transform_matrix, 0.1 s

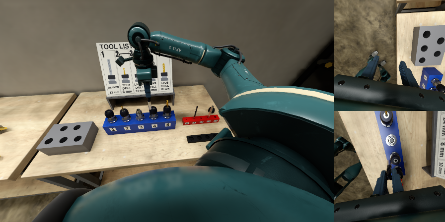R 441 -242 1064, 0 0 -100, 83 -56 0, 13. L 493 266 1051, 0 0 -100, 64 -77 0, 50. Base. Head -40 46. Camera 91 -52 1354, 53 -45 -72, -64 -76 0
right matrix: 0.557 0.830 -0.002 0.441 0.830 -0.557 -0.001 -0.242 -0.002 -0.001 -1.000 1.064; gripper: 0.013
left matrix: 0.766 0.643 0.000 0.493 0.643 -0.766 0.002 0.266 0.001 -0.001 -1.000 1.051; gripper: 0.050
base: 0.000 0.000 0.000
head: -0.700 0.799

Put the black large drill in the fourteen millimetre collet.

right matrix: 0.556 0.831 0.004 0.472 0.831 -0.556 0.003 -0.220 0.005 0.001 -1.000 1.064; gripper: 0.000
left matrix: 0.766 0.643 0.003 0.493 0.643 -0.766 0.001 0.266 0.003 0.001 -1.000 1.052
head: -0.699 0.798
